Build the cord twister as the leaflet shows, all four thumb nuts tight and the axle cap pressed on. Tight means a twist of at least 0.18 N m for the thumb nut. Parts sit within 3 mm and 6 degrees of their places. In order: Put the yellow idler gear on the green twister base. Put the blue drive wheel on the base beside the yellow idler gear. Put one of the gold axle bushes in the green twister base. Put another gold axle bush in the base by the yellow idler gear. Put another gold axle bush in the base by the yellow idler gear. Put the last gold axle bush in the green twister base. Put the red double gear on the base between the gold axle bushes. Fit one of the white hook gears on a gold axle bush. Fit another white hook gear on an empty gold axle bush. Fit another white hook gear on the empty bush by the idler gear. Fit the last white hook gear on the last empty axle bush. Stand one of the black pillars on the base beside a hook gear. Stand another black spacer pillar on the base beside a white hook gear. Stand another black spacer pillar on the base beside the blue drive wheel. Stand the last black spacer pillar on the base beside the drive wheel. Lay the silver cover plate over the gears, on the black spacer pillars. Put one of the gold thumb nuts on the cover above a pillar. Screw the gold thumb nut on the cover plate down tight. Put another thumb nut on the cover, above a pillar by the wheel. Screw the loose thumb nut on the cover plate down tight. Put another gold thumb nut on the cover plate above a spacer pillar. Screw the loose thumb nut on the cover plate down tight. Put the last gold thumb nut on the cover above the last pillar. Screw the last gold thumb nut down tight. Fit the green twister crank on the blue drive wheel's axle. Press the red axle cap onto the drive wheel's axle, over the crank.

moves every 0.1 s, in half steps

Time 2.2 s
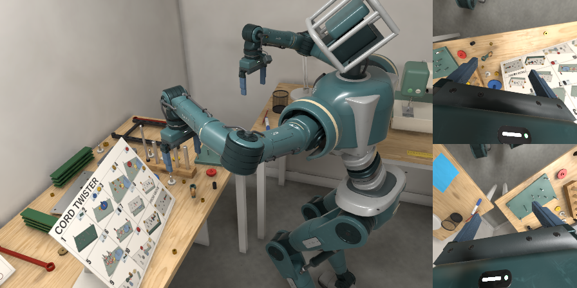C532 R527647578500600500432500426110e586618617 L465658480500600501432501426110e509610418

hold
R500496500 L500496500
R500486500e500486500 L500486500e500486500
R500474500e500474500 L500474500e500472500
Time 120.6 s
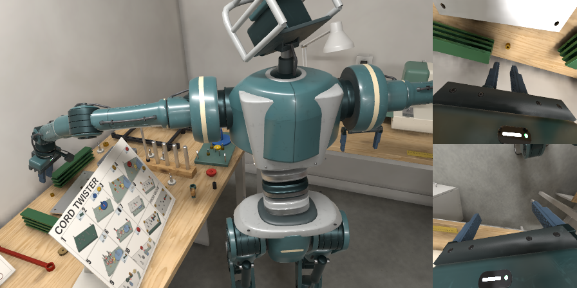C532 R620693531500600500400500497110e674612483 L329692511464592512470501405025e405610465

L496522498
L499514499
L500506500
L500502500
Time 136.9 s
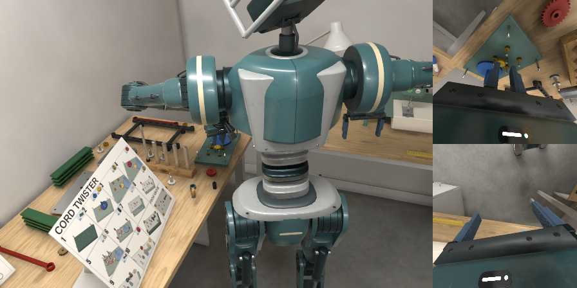C532 R620679530500600500400500497110e674599483 L490692555489592537405501470022e426619518

hold
hold
L499500496500502500536
L498498491500506500500
L496498484500510500500
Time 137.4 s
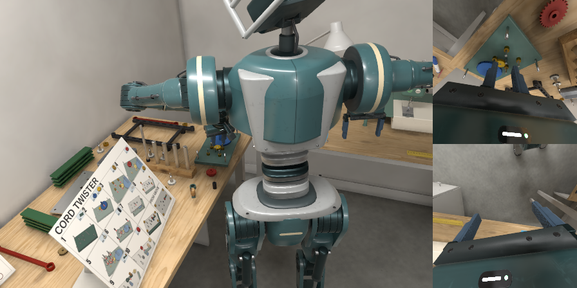C532 R620679531500600500400500497110e674599483 L490692555490592537404501472034e425619517

L495498480499514499500
L494498473497518500500
L493496469499522501500
L492496461499526499500
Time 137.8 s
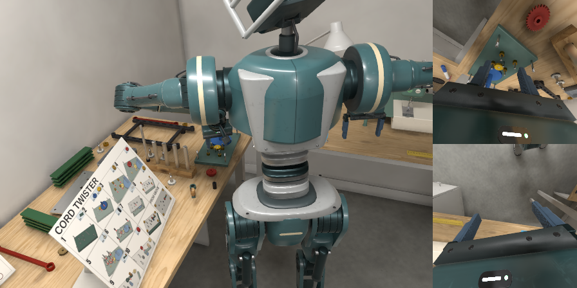C532 R620679531500600500400500497110e674599483 L488691549495593537401501485058e421617513

L489496456497530500500
L491498454497530500500
L490502457497528500500
L488510460497526500500
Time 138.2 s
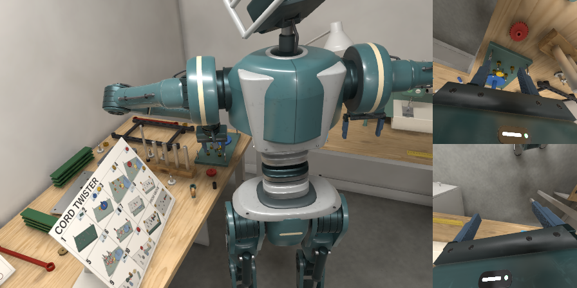C532 R620679531500600500400500497110e674599483 L486691539503593535400501508058e415614505

L486516464497524500500
L487522468500518500500e487492477
L488526475500514500500
L491524481500512500500
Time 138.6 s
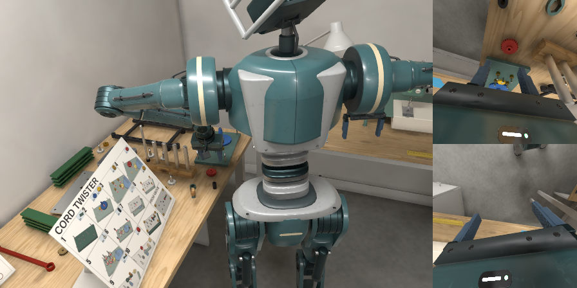C532 R620679531500600500400500497110e674599483 L483695532509594534403501523058e412613499

L494520484500508500500
L496514490500504500500
L497510494
hold
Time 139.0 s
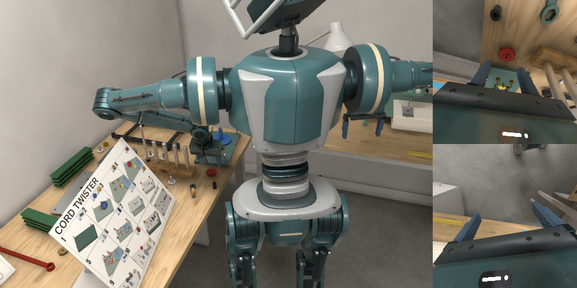C532 R620679531500600500400500497110e674599483 L482699529510594534404501527058e412613497

hold
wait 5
L500502500
L500504500500502500500
L500508500
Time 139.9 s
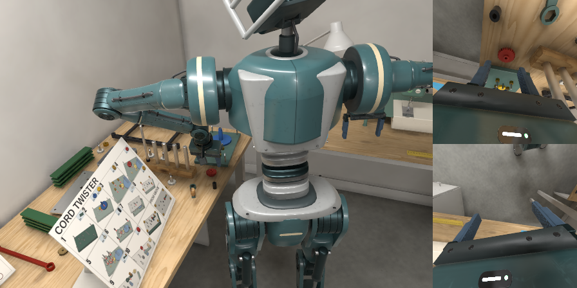C532 R620679531500600500400500497110e674599483 L482699529510594534404501527058e412613497

L500510500
L500510500
L500510500
L500512500
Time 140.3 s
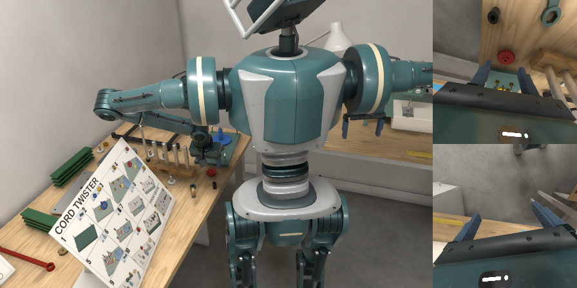C532 R620679531500600500400500497110e674599483 L482702529510594533404501527058e412614497

L500512500
L500510500
L499510501
L500512500
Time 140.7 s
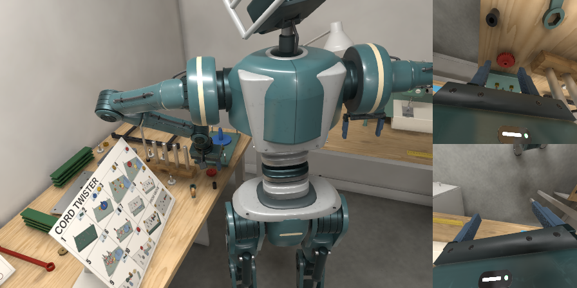C532 R620679531500600500400500497110e674599483 L482704530510594533404501527058e413616498

L500512500
L500512500
L500512500
L501510499
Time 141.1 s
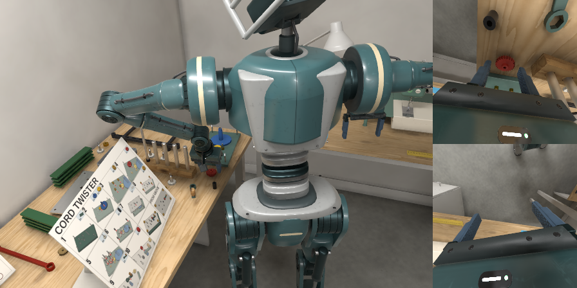C532 R620679531500600500400500497110e674599483 L482707530510594533404501527058e413617499

L500510500
L499512501
L499510501
L500506500
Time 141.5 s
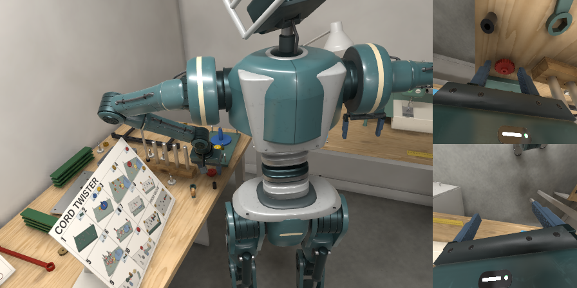C532 R620679531500600500400500497110e674599483 L482709530510594533404501527058e414618499

L500504500
hold
hold
L501500499500500500496
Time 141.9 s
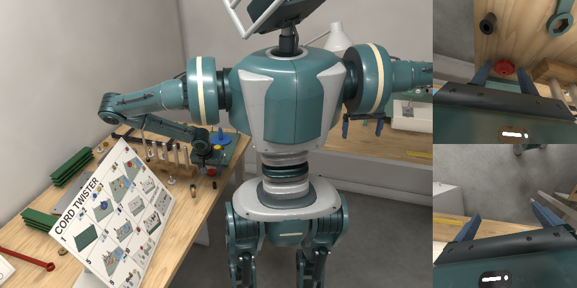C532 R620679531500600500400500497110e674599483 L482710530510594533404501527058e414619499

hold
L500500500500500500496
hold
L500500500500500500496
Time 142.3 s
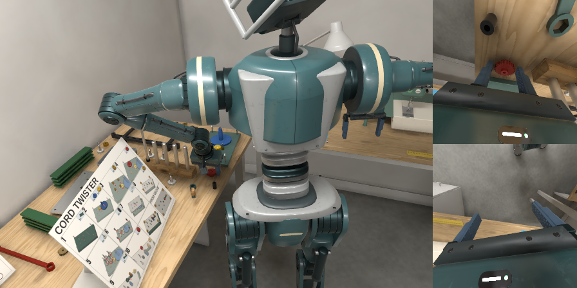C532 R620679531500600500400500497110e674599483 L482710530510594533404501527050e414619499

hold
L500500500500500500496
hold
L500500500500500500496
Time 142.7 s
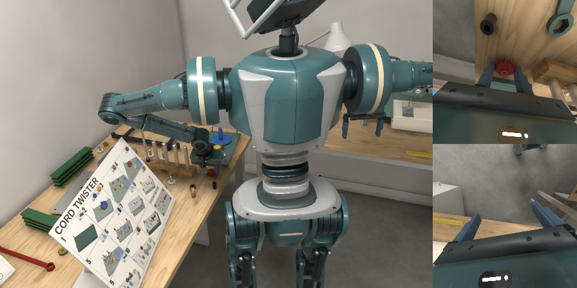C532 R620679531500600500400500497110e674599483 L482710530510594533404501527042e414619499

hold
L500500500500500500496
hold
hold
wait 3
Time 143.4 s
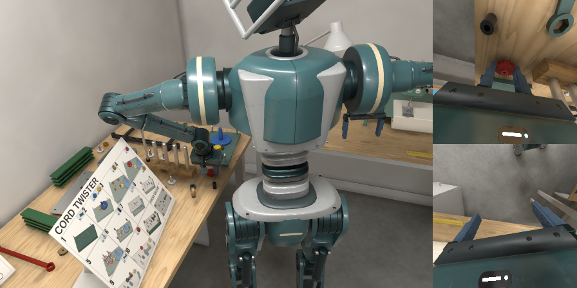C532 R620679531500600500400500497110e674599483 L482710530510594533404501527037e414619499

L500492500
L500484500
L500472500
L499462501
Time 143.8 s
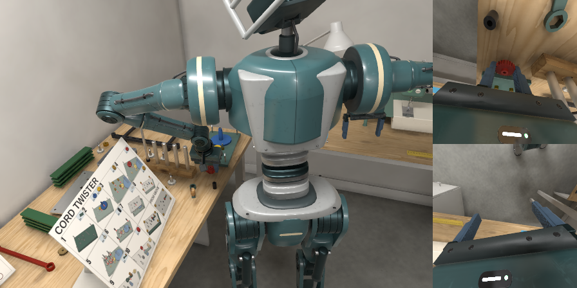C532 R620679531500600500400500497110e674599483 L482705529510594533404501527037e413617498

L501450504e490472495
L501444513
L506452536
L510464558
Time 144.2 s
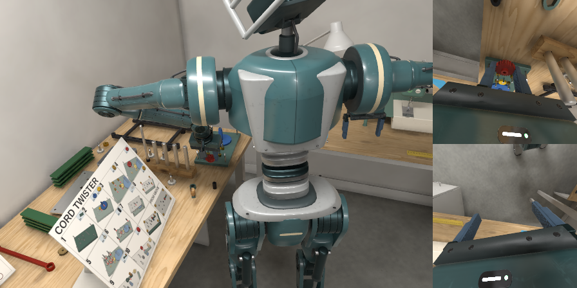C532 R620679530500600500400500497110e674599483 L483694535510594534404501527037e412611498

L511480571
L510494573
L510498570e521494543
L507500561
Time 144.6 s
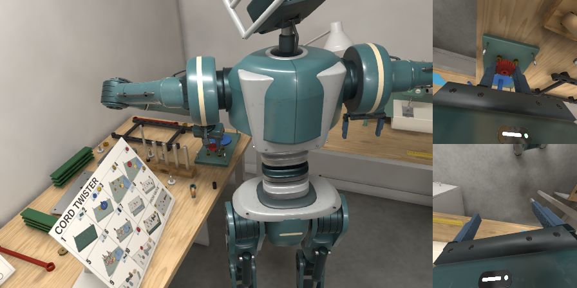C532 R620679531500600500400500497110e674599483 L485693551510594533404501527037e415610507

L506502554
L505504547
L504508540
L502514528
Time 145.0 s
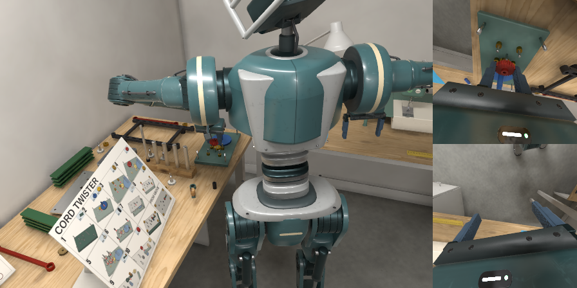C532 R620679531500600500400500497110e674599483 L486694560510594533404501527037e419611513

L501516518
L500516508
L500514503
L499510499
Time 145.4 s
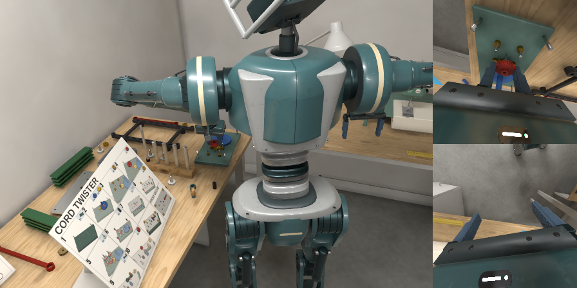C532 R620679531500600500400500497110e674599483 L486697562510594533404501527037e421612514

L499506499
hold
hold
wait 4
L500500500500498500500
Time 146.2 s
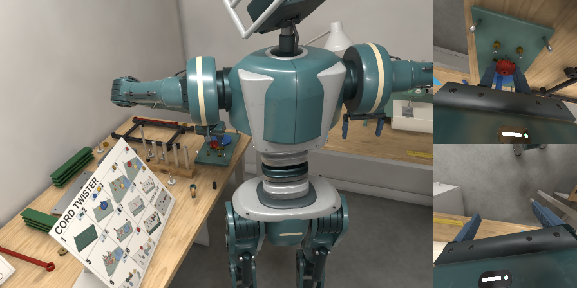C532 R620679531500600500400500497110e674599483 L486698562510594533404501527037e421613514

L500502500500494500500
L501504499500494500500
hold
L500504500
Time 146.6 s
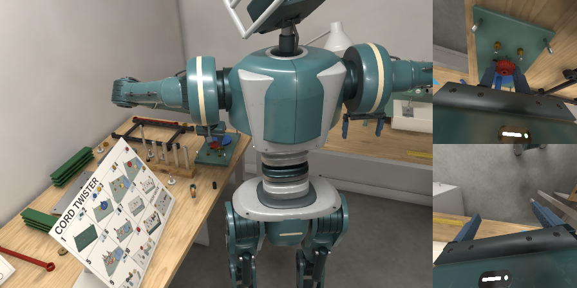C532 R620679531500600500400500497110e674599483 L486699562509594534403501524037e421613514

hold
L500506500
L500508500
L499508501
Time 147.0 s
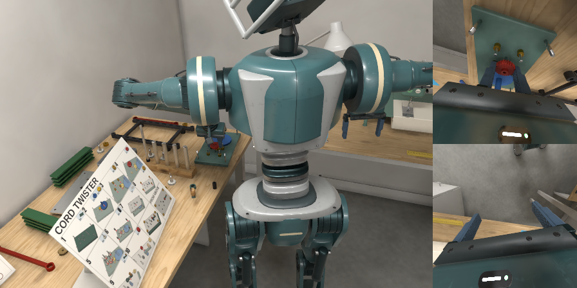C532 R620679531500600500400500497110e674599483 L486700562509594534403501524037e421614514

L499508501
L500510500
L500510500
L500510500
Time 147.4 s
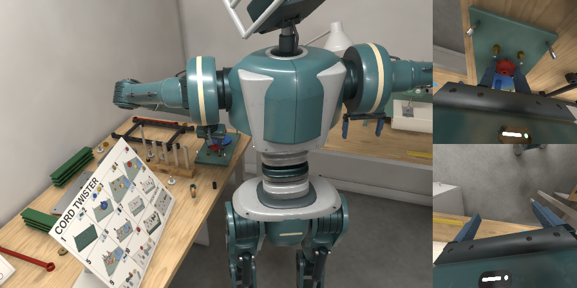C532 R620679531500600500400500497110e674599483 L486702562509594534403501524037e422615515

L500508500
L500508500
L500510500
L500510500
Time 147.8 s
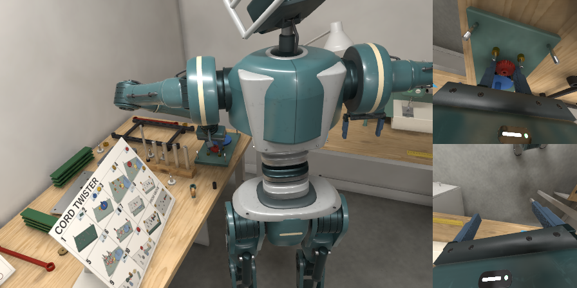C532 R620679531500600500400500497110e674599483 L486704562509594534403501524037e422616515

L499510499
L499508499
hold
hold
hold
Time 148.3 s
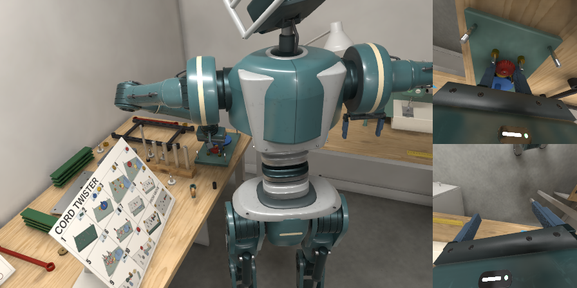C532 R620679531500600500400500497110e674599483 L486705562509594534403501524037e423617515

L499500499499500501514
L499500499499500501511
hold
L501500501
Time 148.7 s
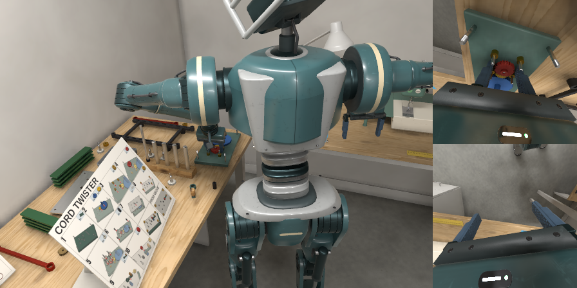C532 R620679531500600500400500497110e674599483 L486705562509594533403500524048e423617515

hold
hold
hold
L500492500501500499500e499490501
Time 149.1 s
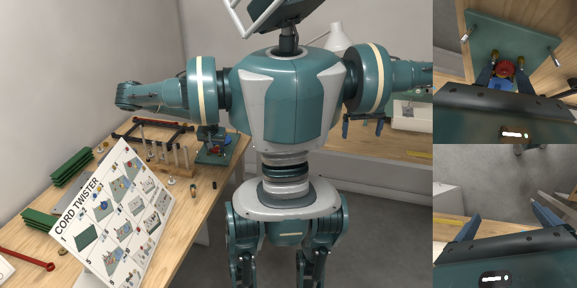C532 R620679531500600500400500497110e674599483 L486705562509594533403501524048e423617515

L500482500
L500470500
L500460500
L496446501500496500500
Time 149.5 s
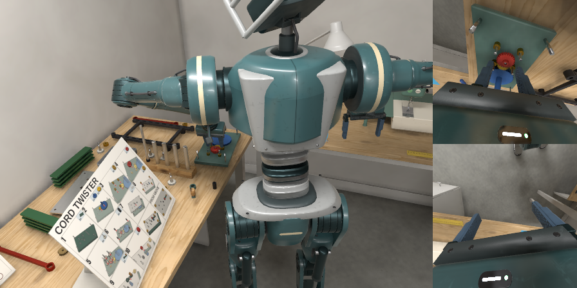C532 R620679531500600500400500497110e674598483 L486698562509594534403501524048e421613514

L492440500500490500500
L482448501497478500500
L473466500497468500500
L470478500497466500500
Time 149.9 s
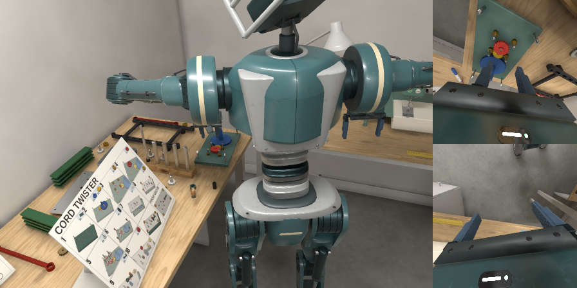C532 R620679531500600500400500497110e674598483 L481688562503594534400501505048e418609512

L470488497497466500500
L470494500497466500500e497494497
L467498500497464500500e499494499
L467500500497464500500
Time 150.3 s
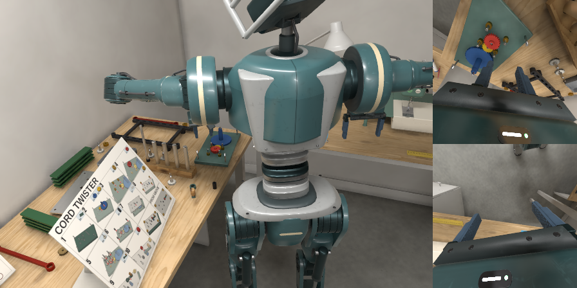C532 R620679531500600500400500497110e674599483 L474686562494595532402501478048e417608510

L470500500497466500500
L472500499497466500500
L470502497497464500500
L470502497497464500500
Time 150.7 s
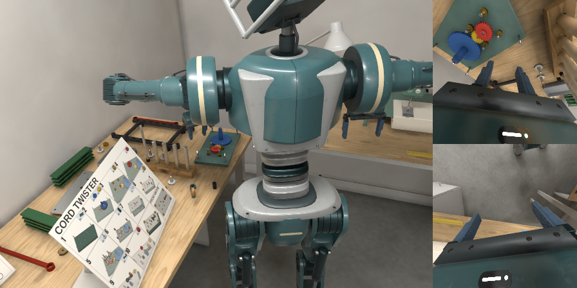C532 R620679531500600500400500497110e674599483 L468687562487595527412501453048e416608509

L469500499499466499500
L469500499499466499500
L472502499499464499500
L473502497499464499500
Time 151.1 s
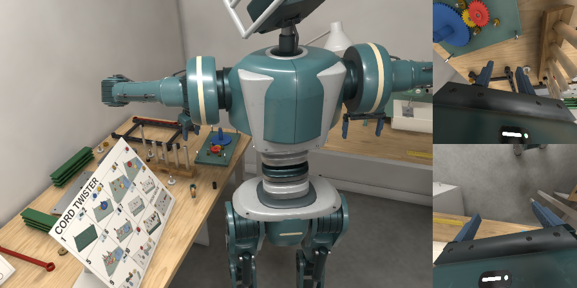C532 R620679531500600500400500497110e674599483 L461687562481596522428501431048e415609507

L472500496497464497500
L470500497497466497500e497494497
L470500497499466499500e499492499
L472500499499466499500
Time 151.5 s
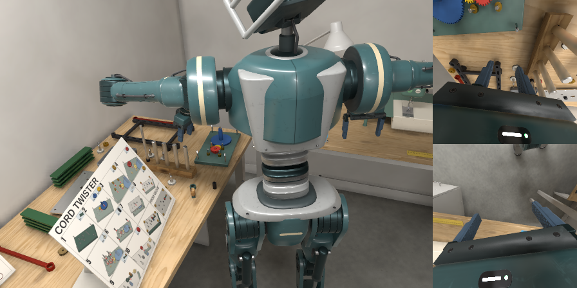C532 R620679531500600500400500497110e674599483 L455687561478597514449501414048e415608506

L473500497499466499500
L473500497499466499500
L472500496499464499500
L472500496500464497500
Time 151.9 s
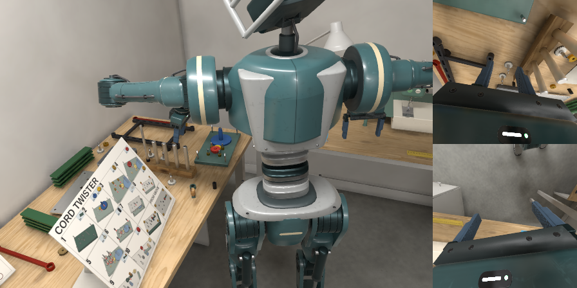C532 R620679531500600500400500497110e674598483 L449687561477597507474501404048e414608505

L473500497500464497500
L473500497499466499500
L473500497500466497500
L473500497500466497500
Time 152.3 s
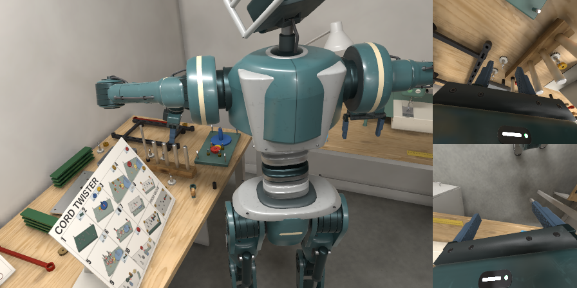C532 R620679531500600500400500497110e674598483 L442687560478597501500501400048e413608503

L472502499500466497500
L473502500500464497500
L474502502500464497500
L476506500500466497500
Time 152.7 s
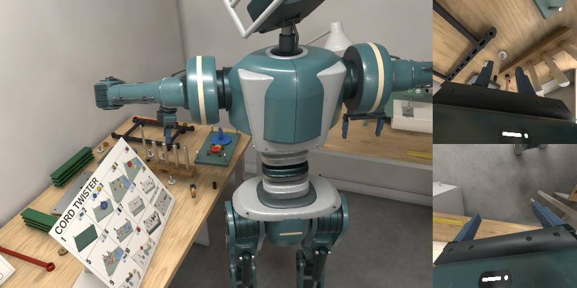C532 R620679531500600500400500497110e674598483 L436687560480598495527501404048e412608501

L476510498500468497500
L479514498501472499500e499496499
L482518498501476499500
L484524501501478499500
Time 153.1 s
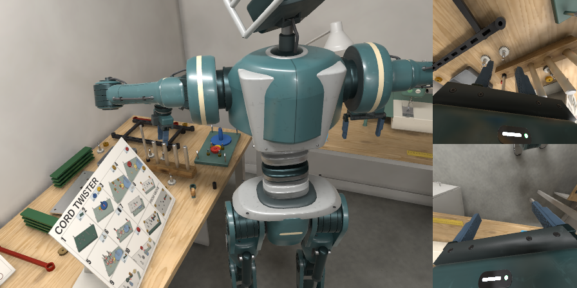C532 R620679531500600500400500497110e674598483 L432691560483598492547501412048e412608501

L486530499500482500500
L492530500500488500500
L496528498
L500520500
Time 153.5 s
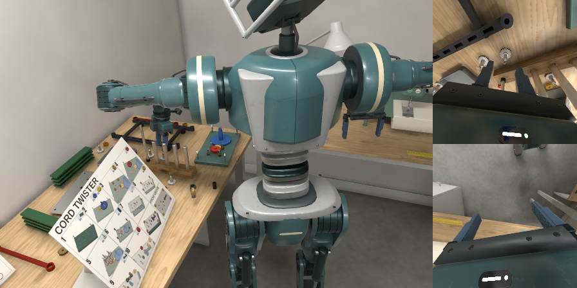C532 R620679531500600500400500497110e674598483 L430697559484598491553501416048e413610502

L500512500
L500506500
hold
hold
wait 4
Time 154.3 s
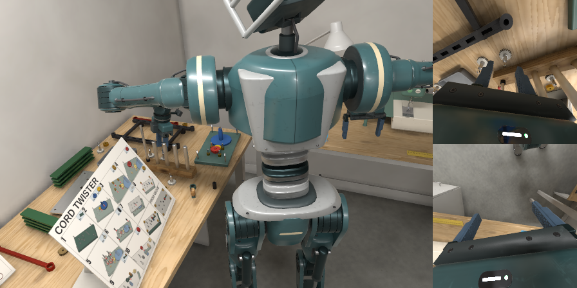C532 R620679531500600500400500497110e674598483 L430698559484598491553501415048e413611502

L500502500500498500496
L500504500
L500506500500500500496
L500510500
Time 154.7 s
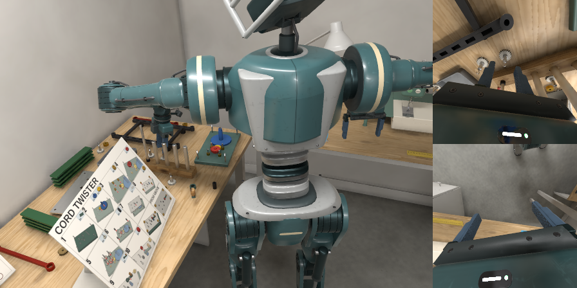C532 R620679531500600500400500497110e674598483 L430699559484598491554501416041e413611502

L500512500500500500496
L501512501
L500510500501500499496
L499510501
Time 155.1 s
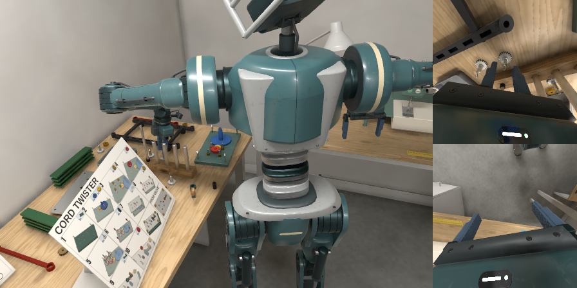C532 R620679531500600500400500497110e674598483 L430702559484598491554501416033e414612503

L499510501500500500496
L500512500
L500512500500500500496
L500512500
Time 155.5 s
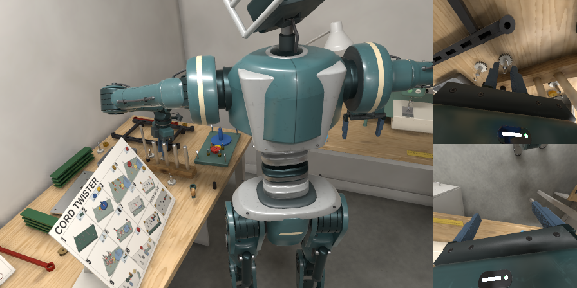C532 R620679531500600500400500497110e674598483 L430705560484598491554501416025e415613503

L500512500500500500497
L500510500
L501510501
L501508501
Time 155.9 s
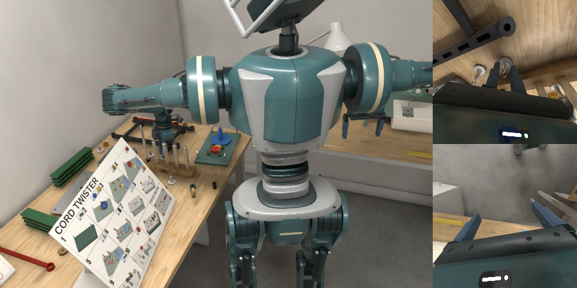C532 R620679531500600500400500497110e674598483 L430707560484598491554501416022e415615504

L500506500
hold
hold
L500500500500500500496
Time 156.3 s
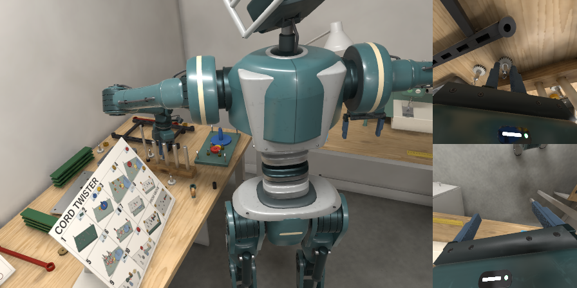C532 R620679531500600500400500497110e674598483 L430707560484598491554501416022e415615504

hold
L500500500500500500496
hold
L500500500500500500496
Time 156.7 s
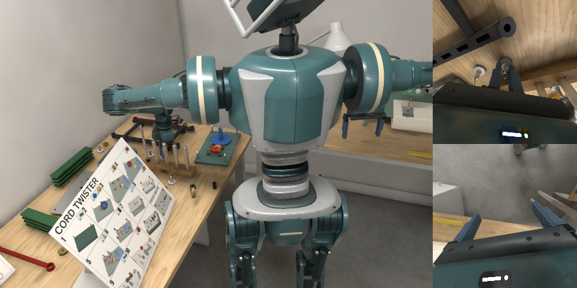C532 R620679531500600500400500497110e674598483 L430707560484598491554501416011e415615504

hold
L500500500500500500497
hold
hold
hold
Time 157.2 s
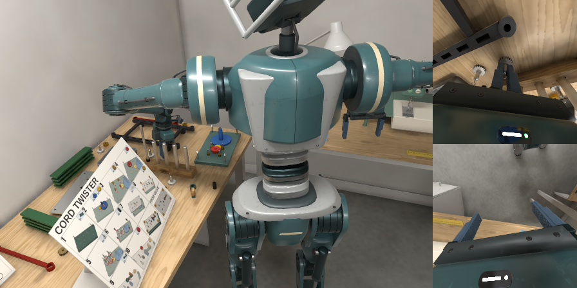C532 R620679531500600500400500497110e674598483 L430707560484598491554501416009e415615504

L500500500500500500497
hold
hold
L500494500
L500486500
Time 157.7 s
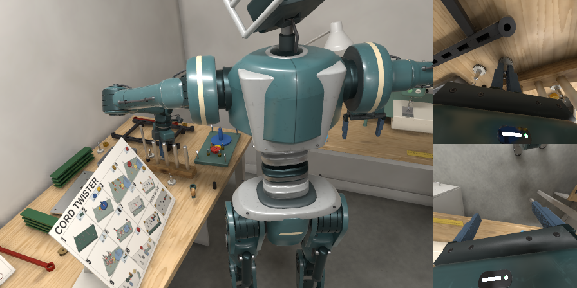C532 R620679531500600500400500497110e674598483 L430707560484598491554501416009e415615504

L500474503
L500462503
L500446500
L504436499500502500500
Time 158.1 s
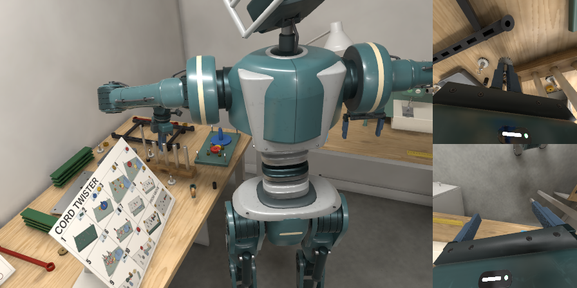C532 R620679531500600500400500497110e674598483 L430697560484598492554501416009e413612502

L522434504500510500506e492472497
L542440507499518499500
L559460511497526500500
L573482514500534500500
